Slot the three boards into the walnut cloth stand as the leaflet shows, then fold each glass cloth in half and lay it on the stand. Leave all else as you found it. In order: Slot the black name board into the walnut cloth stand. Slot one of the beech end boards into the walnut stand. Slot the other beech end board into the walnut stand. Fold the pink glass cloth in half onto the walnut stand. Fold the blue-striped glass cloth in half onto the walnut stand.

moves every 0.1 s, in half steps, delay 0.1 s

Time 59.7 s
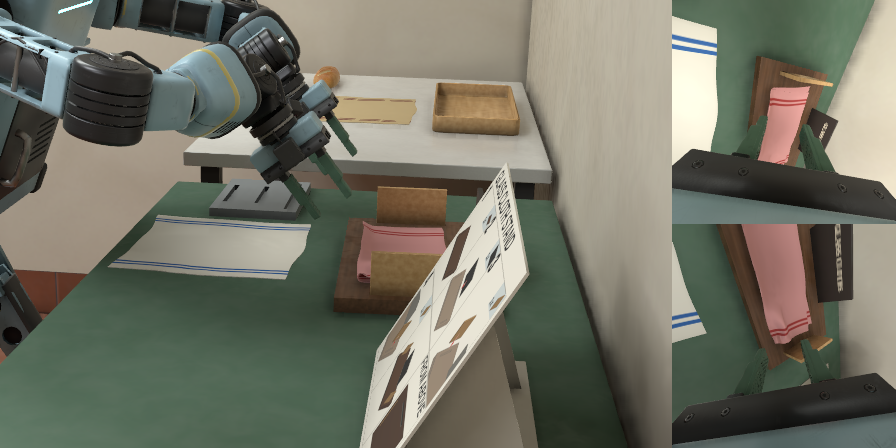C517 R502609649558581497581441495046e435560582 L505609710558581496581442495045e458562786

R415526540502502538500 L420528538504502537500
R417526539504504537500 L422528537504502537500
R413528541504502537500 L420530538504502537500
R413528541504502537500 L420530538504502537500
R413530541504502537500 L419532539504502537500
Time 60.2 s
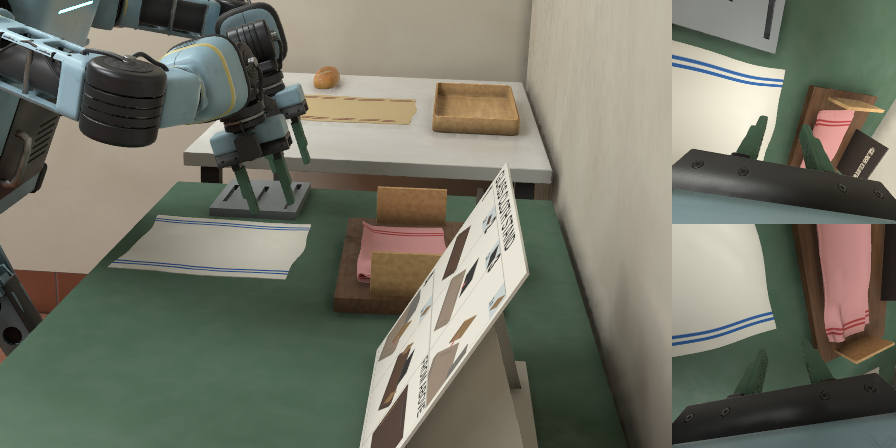C517 R479615660530596498595470492046e439563587 L484615719529596498595470492045e454563795

R412536540503502535500e510522527 L418536537504502534500e479510529
R413546532502502529500 L419546531503502528500
R421552526501502520500 L426554523502500521500
R440550516501500511500 L443552517500500513500
R464536508500500504500 L464538508501500506500
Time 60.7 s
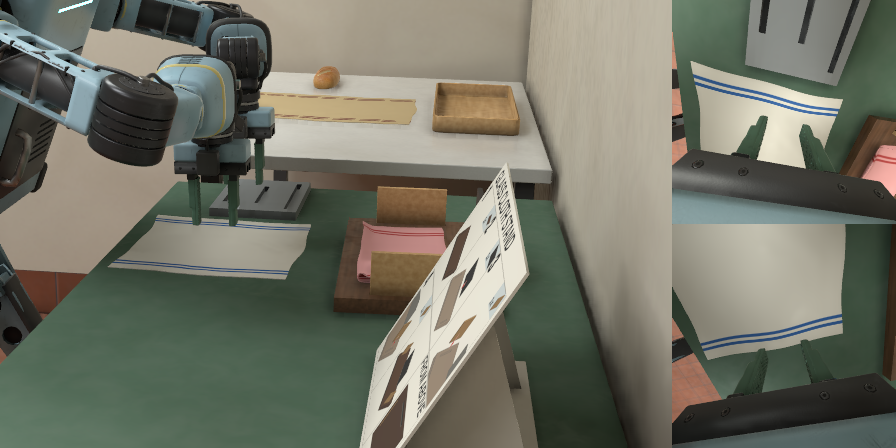C517 R456626669502600500599498490046e440570593 L463626728503600500600497491045e448568803

R481520503 L481520503
hold
hold
hold
R505522497501500502500 L504526503
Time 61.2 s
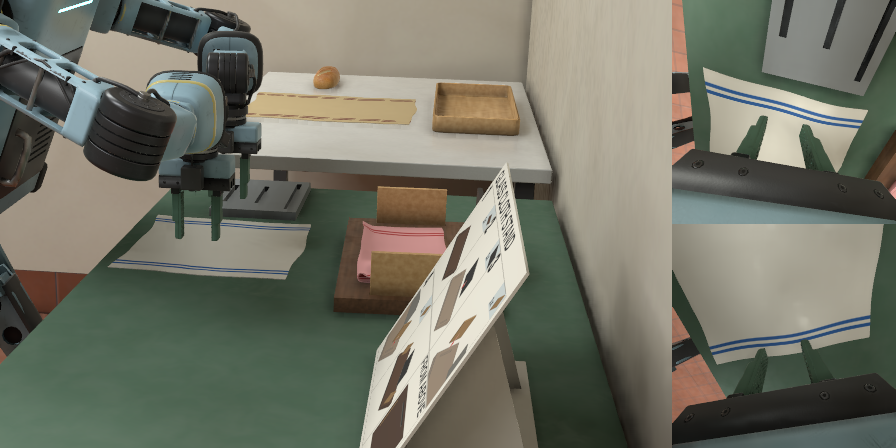C517 R451631670501600500600499490046e439574594 L457631729500600500600500491045e446571804

R508542494 L506550503
R508548494 L505556504498498501500
R507540496500498500500 L506544503
R502534499 L502538504
R500528500 L500528500
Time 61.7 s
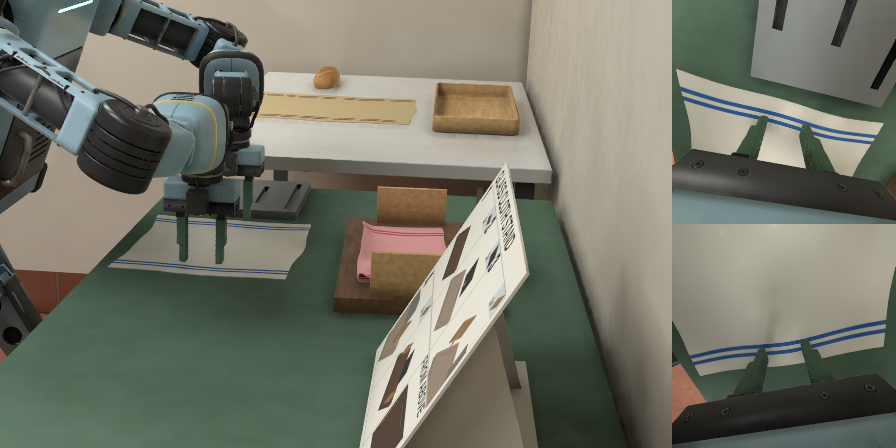C517 R453640669499600500600501491046e437578593 L459642730500600500600500491045e444575804

R500516500 L500516500
hold
L500508500500500500500
hold
hold
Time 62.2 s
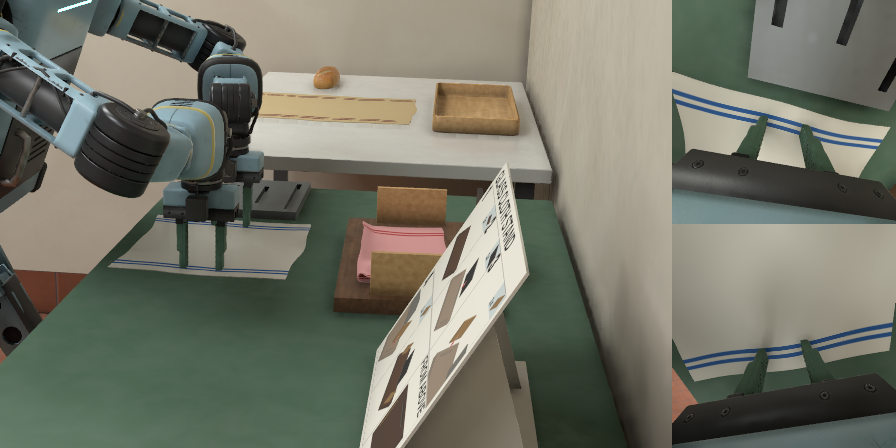C517 R453642669500600500600500491046e437579594 L458644730500600500600500491045e444577803

R500508500501500502490 L502508499500500500490
R500508500501500502490 L502508499500500500490
R500508500501500502490 L502508499500500500490
R497508499499500503490 L500508500498500501490
R497508499499500503490 L501508502498500501490
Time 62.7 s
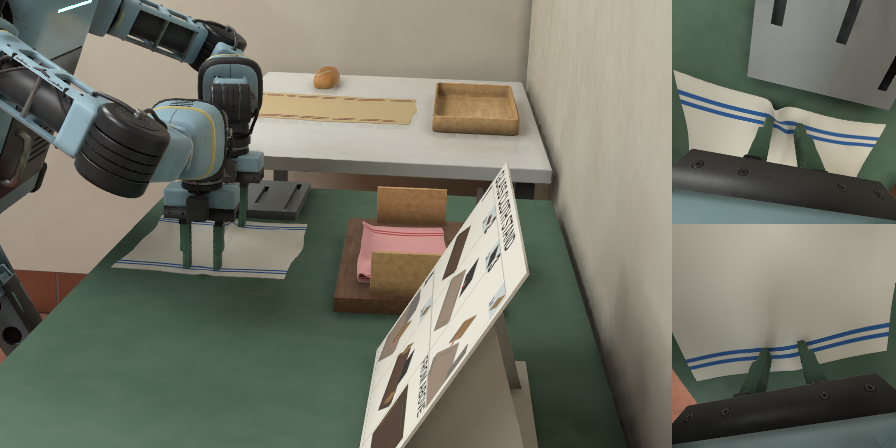C517 R453642669500600500600500491037e437579594 L459644730500600500600500491028e444577803

R497508499501500502490 L501508502500500500490
R497508499501500502490 L500508500500498500490
R497508499499500503490 L498508501500498500490
R499508498499500503490 L501508502500500500494
R499508498501500502492 L501508502500500500495
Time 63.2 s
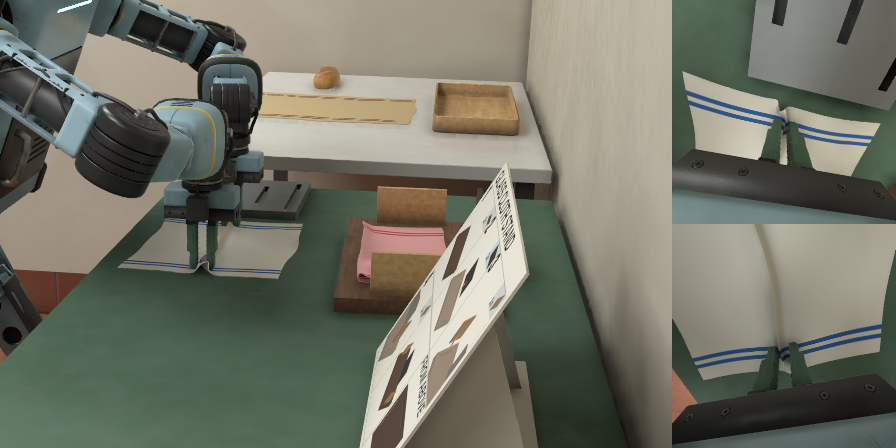C517 R453642669500600500600500491011e437579594 L459644730501600500600499492004e444577803

R497508499501500502495
hold
R499508498
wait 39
R499498498 L498498501
R501486497 L501486502
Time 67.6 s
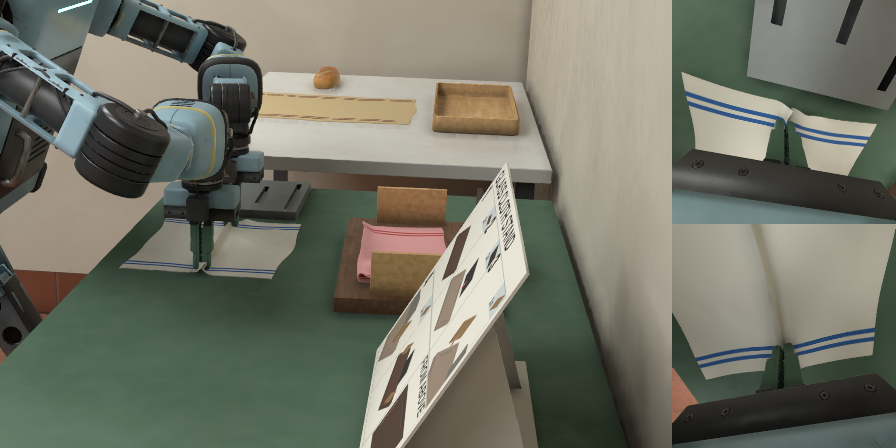C517 R453642669500600500600500491003e437579594 L459644730501600500600499492002e444577803

R512470498 L512470501e508478502
R523458497 L521458498
R537446496 L535442497
R549432494e520454503 L550428496
R556422495 L556420495
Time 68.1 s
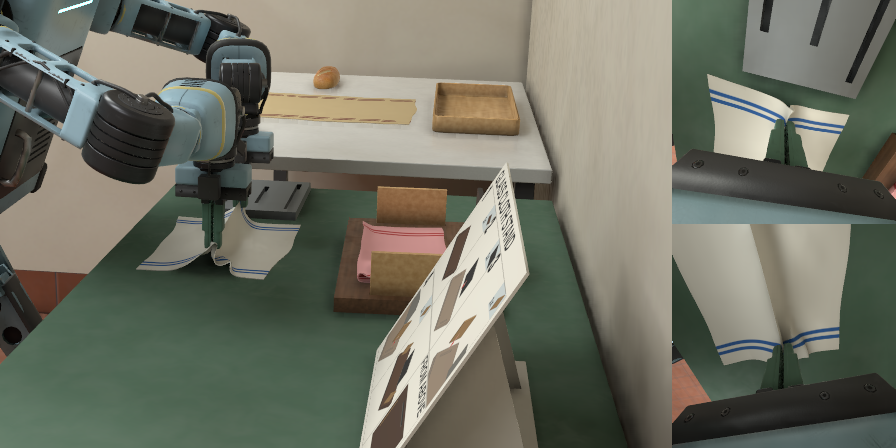C517 R459632668499600500600501491003e439575593 L464633729501600500600499492002e446572803

R558420494 L556418495
R558422494 L556418495
R557422492 L556418495
R558422494 L558420494
R556426495 L555422493e521454475
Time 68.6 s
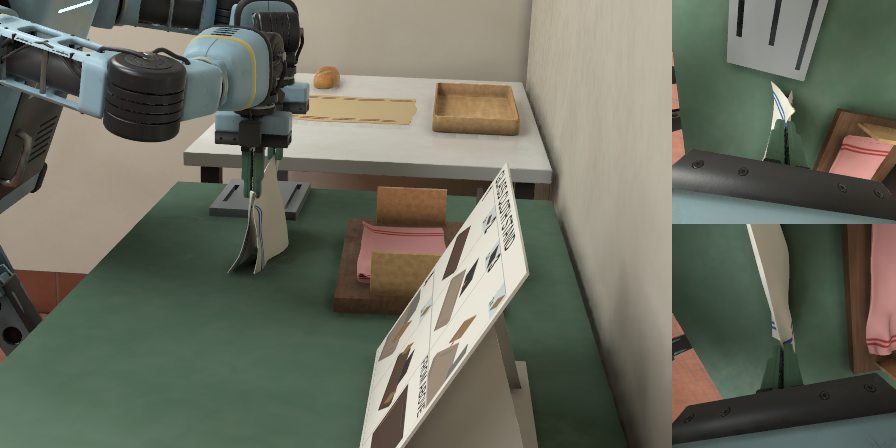C517 R474610667499600501600501491003e444562595 L480610728500600499600500492002e452561799

R545442495 L543438495
R529456496 L530454498
R515478499 L515478499
R506492499499502498500 L506492499
hold
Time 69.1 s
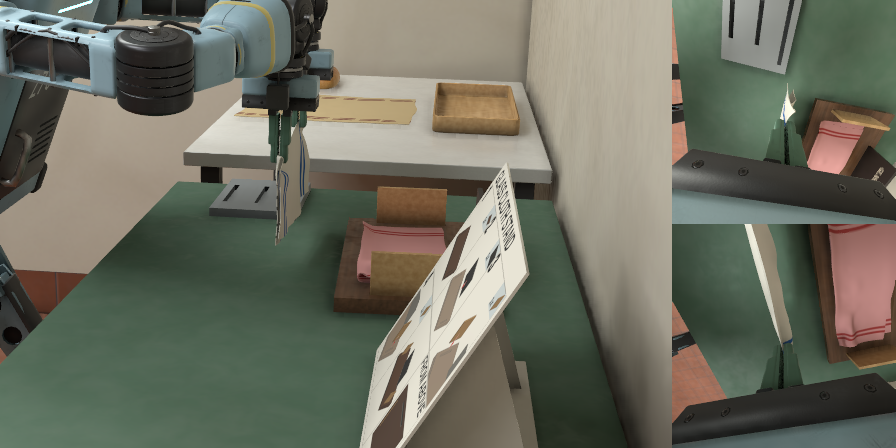C517 R482598666499600500600501491003e446554599 L488598727500600499600500492002e455553795

hold
hold
R500502500
R500504500
hold
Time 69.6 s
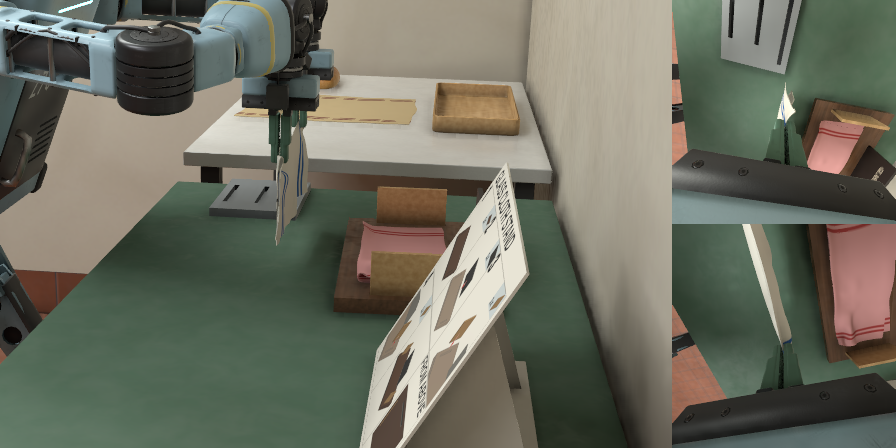C517 R483598666500600500600500490003e446554599 L488598727500600499600500492002e455553795

hold
hold
hold
hold
hold
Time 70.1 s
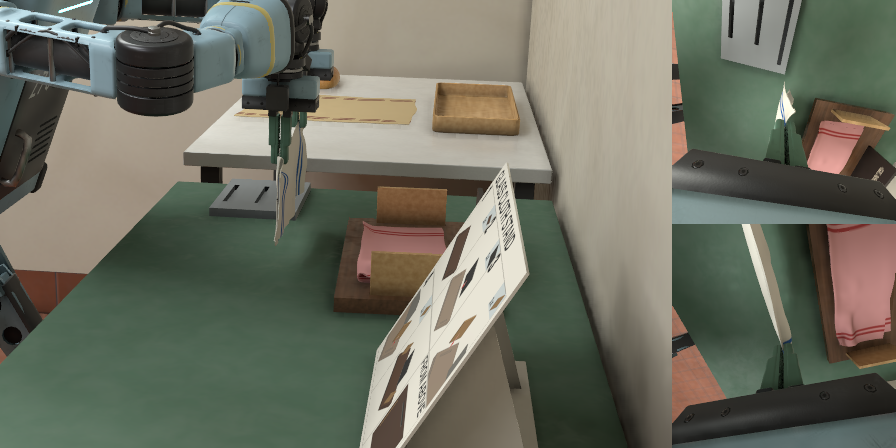C517 R483598666500600500600500490003e446555599 L488598727500600499600500492002e456553795

hold
hold
hold
hold
hold
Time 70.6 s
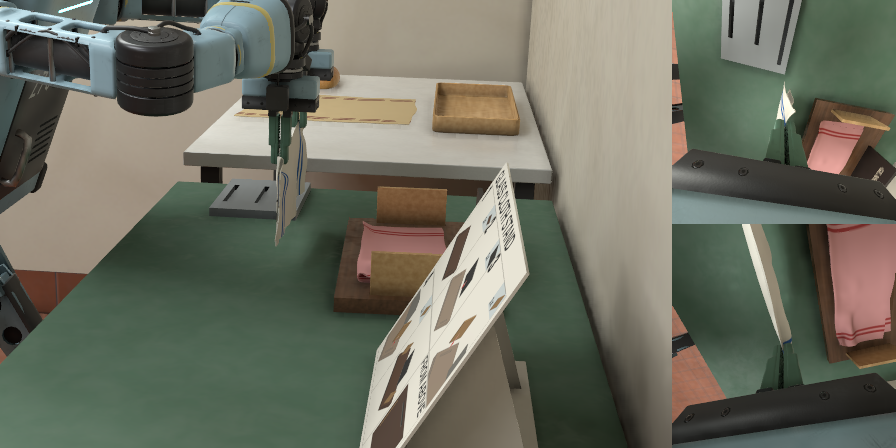C517 R483598666500600500600500490003e446555599 L488598727500600499600500492002e455553795

hold
R527502490498498492500 L527502490501500493500
R558502481498498483500e500490496 L556502482500500482500
R584504471499498476500e500488496 L580502471499500476500
R599504466498498471500e498492496 L595502466498498471500
R607502464498498467500 L603500464497498468500
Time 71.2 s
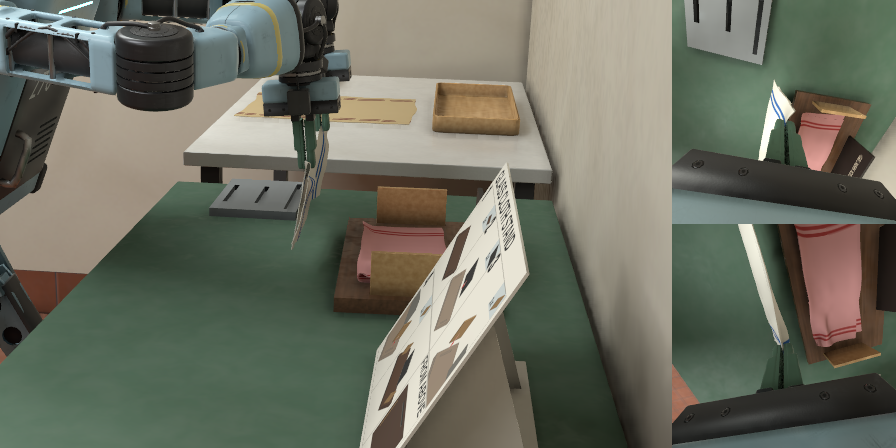C517 R496599662513599499599487492003e446553598 L501599723513599499599487492002e458553790

R610502464497498465500 L605500463496498466500
R608502465497498468500 L606500464497498465500
R608500465497498468500 L605498463497498465500e515498451
R608500465497498465500 L605498463497498465500e513498448
R607500466497498465500 L605498463497500465500e511504444
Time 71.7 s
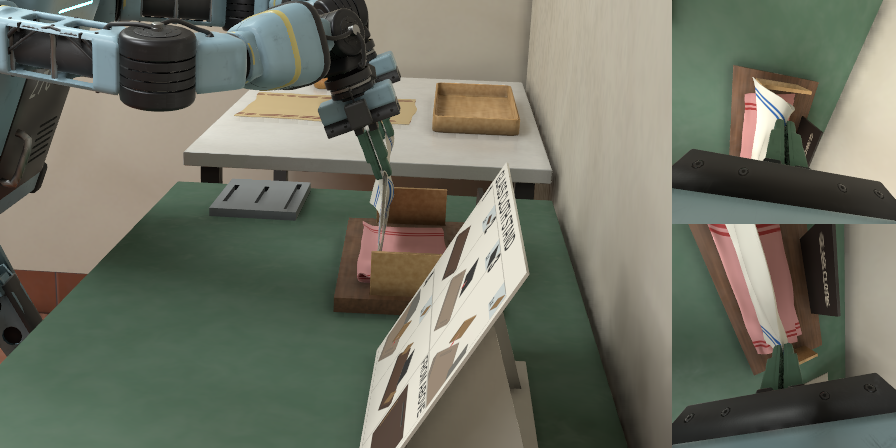C517 R525599652541591497591459494003e447554600 L529599713541591498591459494002e462553778

R608498465497498465500 L605496463496500466500e508506439
R602504466498498467500 L598500464497498468500
R584518474498498471500 L581514469497498472500
R557538479498498479500 L554536478498500479500
R520554491 L519554490498500488500
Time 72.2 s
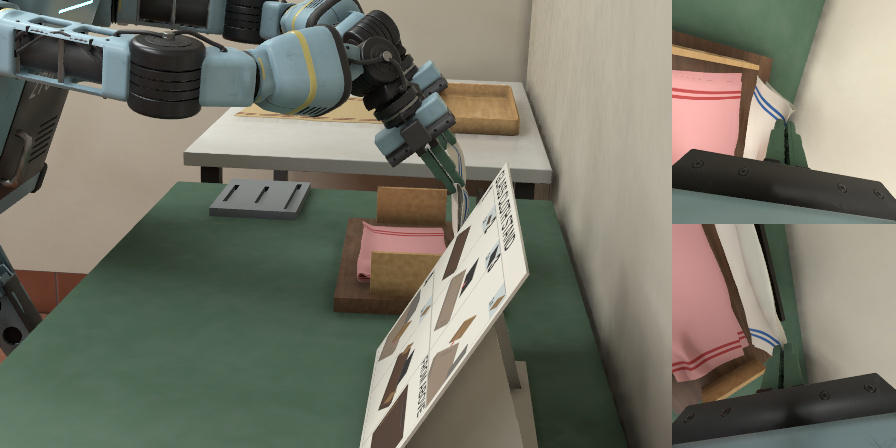C517 R550601644564577497577436496003e449557606 L553601705563577497577437496002e464555761

R489560501499500494500e492528489 L489560497499500494500
R464560505501500497500e485526472 L467560502
R450556504e479526461 L452556503499500498500
R443550503 L445548502
R441548504 L439550505
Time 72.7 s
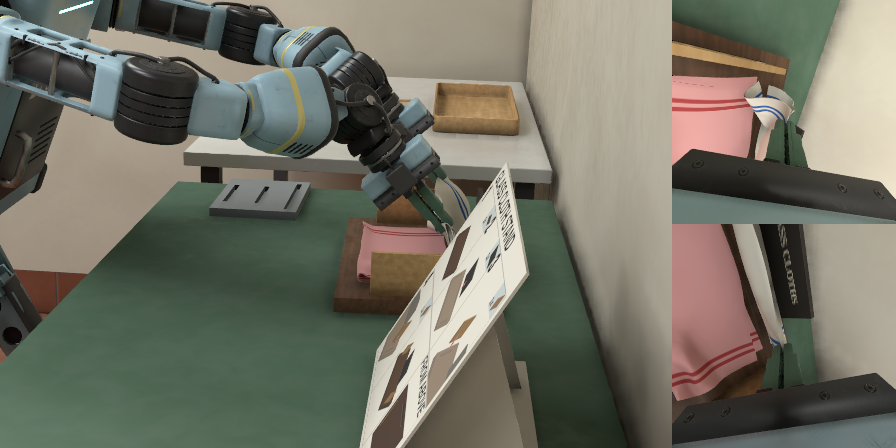C517 R544616644567574497574433496003e446564602 L547616704567574497574433496002e463563763

R441544504 L441546504e490520532
R441544504 L441546504
R440546502 L441546504
R440548502 L441548504
R450538504 L450538504
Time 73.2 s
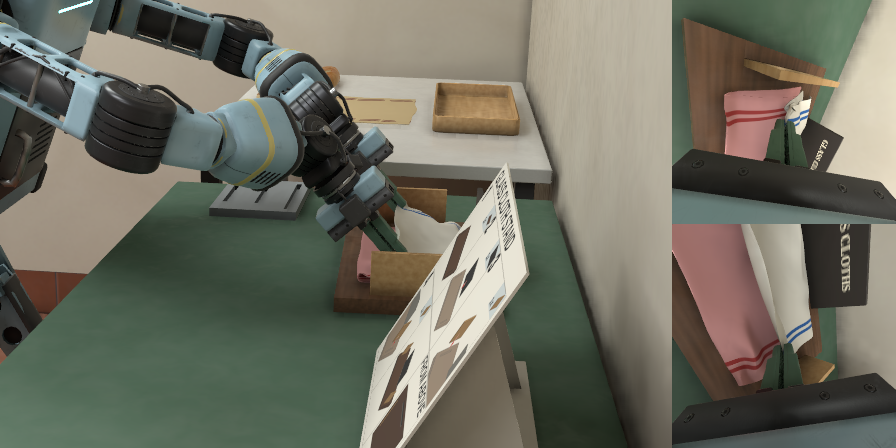C517 R528629644567574497574433496003e439571593 L531629705567574497574433496002e460570772

R461528503 L461530503
R477518503 L479518502
R491508500 L494506501
hold
hold
R502496499500500500521 L502494499501500502522
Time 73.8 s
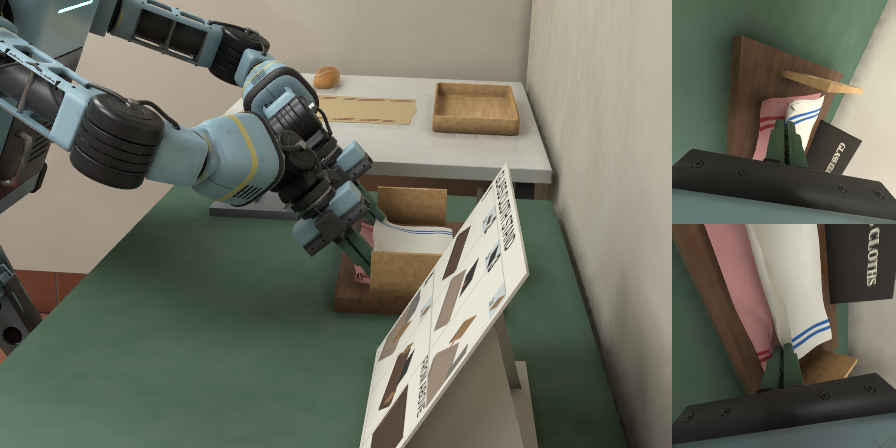C517 R521633645567574497574433496003e436575589 L524634706567574497574433496002e458575775

R504492500 L504490498
R502496499 L504490498500500500500
R497500499 L500494500
R487484500 L488478502
R476462501501500502540 L474460502500500500540
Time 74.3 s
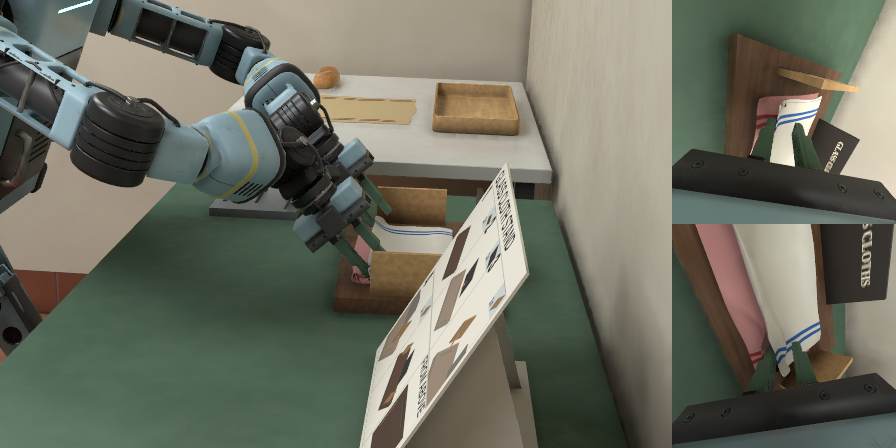C517 R522632645567574497574433496023e436575589 L525632706567574497574433496024e458574775

R472440503500500500540e497466477 L470442502500500500540e504470520
R473428501500500500532 L471432504500500500531e506462520
R474414502499500503500 L474416502501500502500
R471410502499502507500 L470412502501500506500
R451418506502502517500 L450420504502502517500
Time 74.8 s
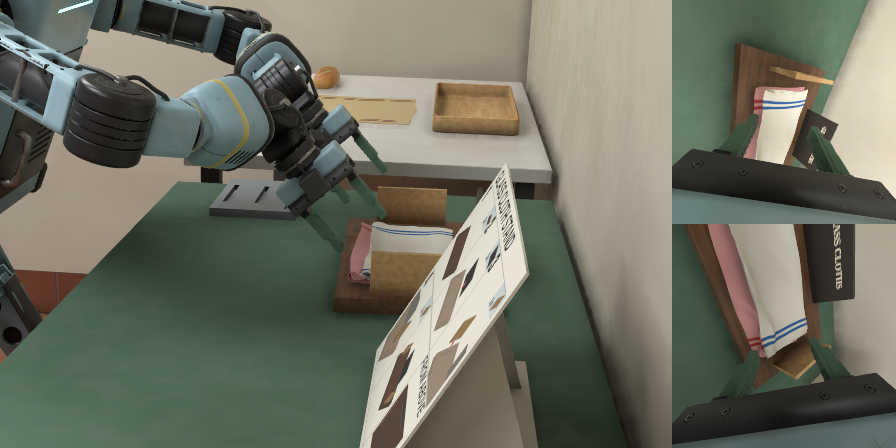C517 R514616645567574497574433496070e435566583 L517616706567574497574433496069e459566780

R429436506503504528500 L428438509503504528500
R416454508502504533500 L415456511504504534500
R416470508503504535500 L413472510504504534500e501474511
R427482507502504530500e501478497 L427486507502504530500
R444488505501502524500e502482499 L446490506501502524500
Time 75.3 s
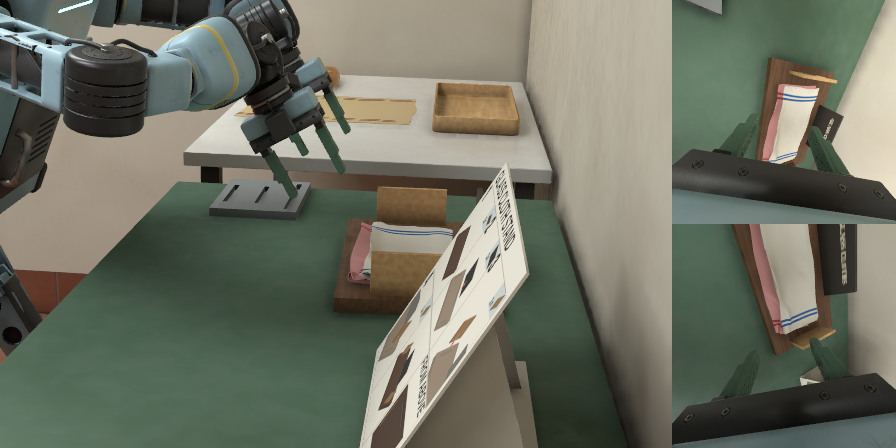C517 R496600647548588496587452493070e434557580 L499600708548588496587452493069e459557784

R471494504501502515500 L470494502501500515500
R490500503
L499500498501500502500
R500500500
hold
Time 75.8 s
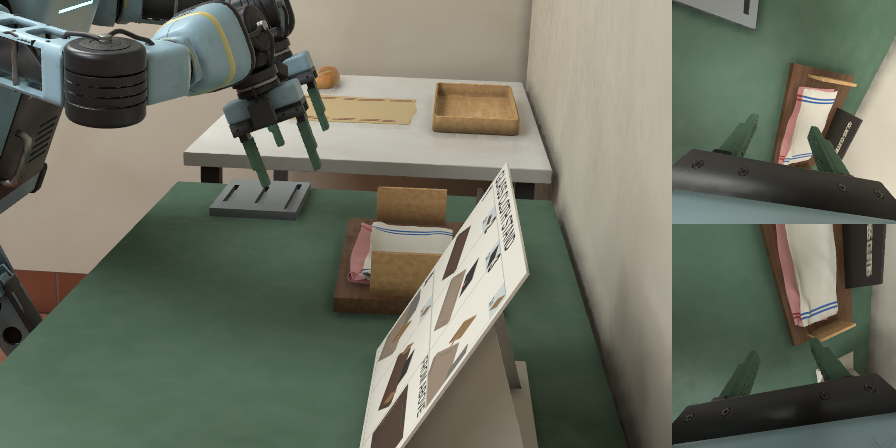C517 R488599647537593496592462491070e435555580 L491598708537593496592462492069e459555785

hold
hold
hold
hold
hold
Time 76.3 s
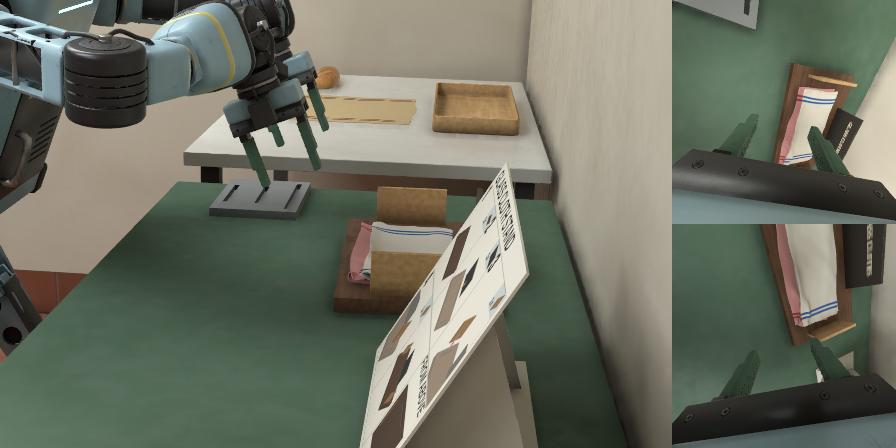C517 R488599647537593496592463491070e435555580 L491599708537593497592463492069e460555785

hold
hold
hold
hold
hold
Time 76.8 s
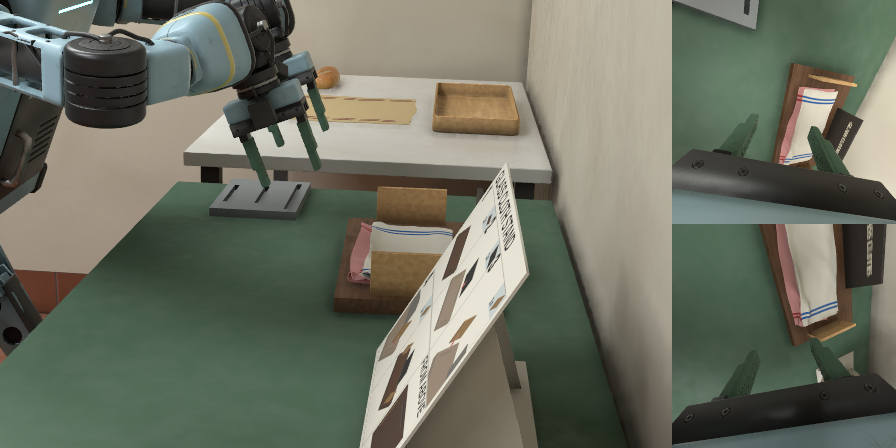C517 R488599647537593496592463491070e435555580 L491599708537593497592463492069e460555785

done
